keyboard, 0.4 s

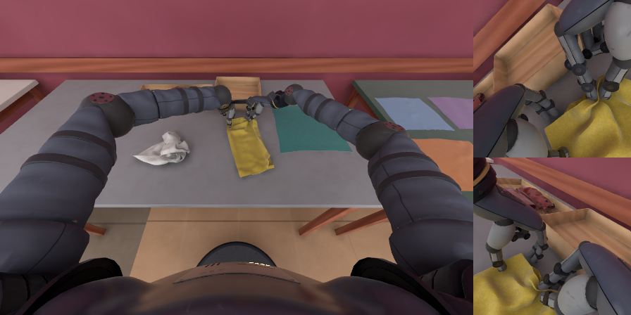R 56 486 579, -44 89 -11, -55 -17 82, 0, tips 15 36 125, 24 48 125, 7 50 125, -10 43 56, -22 42 51. L -29 504 575, 0 100 1, -8 1 -100, 45, tips 15 -17 124, 24 -77 126, 7 -77 125, -10 -40 66, -22 -39 60. Base. Head 0 54. Camera 522, 0 81 58, 100 0 0

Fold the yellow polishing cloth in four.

L> f5 x1
